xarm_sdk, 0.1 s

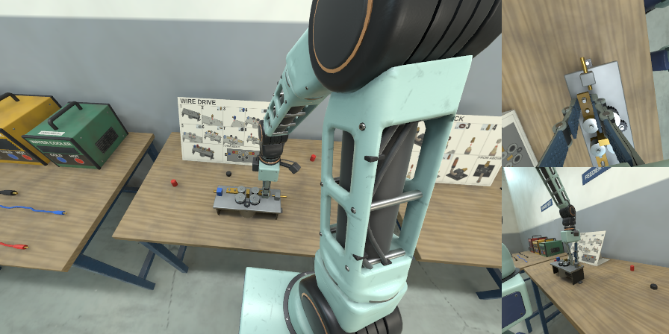R 379 125 108, 0 0 -100, -100 -1 0, 24. Base. Camera -3 143 692, 64 6 -76, 10 -100 0
arm.set_servo_cartesian([379.2, 124.8, 107.8, 180.0, 0.3, -89.2])
arm.set_gripper_position(145)
base.move(0.0, 0.0, 0.0)

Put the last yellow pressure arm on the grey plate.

arm.set_servo_cartesian([379.2, 124.6, 107.6, 179.9, 0.3, -89.2])
arm.set_gripper_position(207)
base.move(-0.1, 0.1, 0.0)
